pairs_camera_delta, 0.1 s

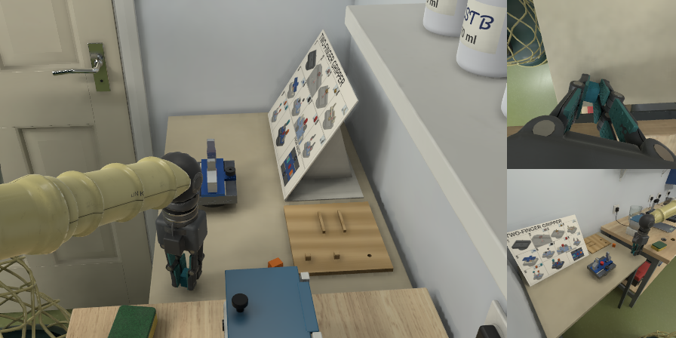R -130 203 1084, 0 82 57, 96 15 -23, 18. Camera 774, 0 -82 -57

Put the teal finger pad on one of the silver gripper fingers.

position x=+2 y=-34 z=-2 rotation rx=+0.1 ry=+2.7 rz=+1.9 grip=-18
